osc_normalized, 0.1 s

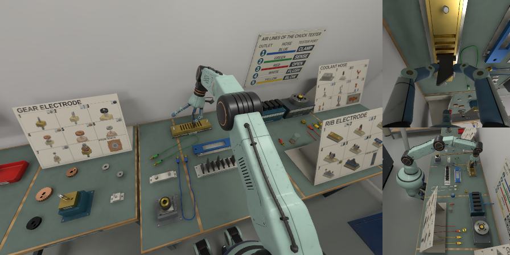R 630 -13 89, -8 29 -95, -84 49 22, 91, tips 0 -24 147, 19 12 147, -98 57 127. Base. Camera 51 185 650, 66 -22 -72, -32 -95 0

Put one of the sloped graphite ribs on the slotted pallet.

[0.002, -0.002, -0.014, 0.002, 0.006, 0.004, -0.07, 0.000, 0.000, 0.000, 0.000, 0.000, 0.000, 0.000, 0.000, 0.000, 0.000, 0.000, 0.000]
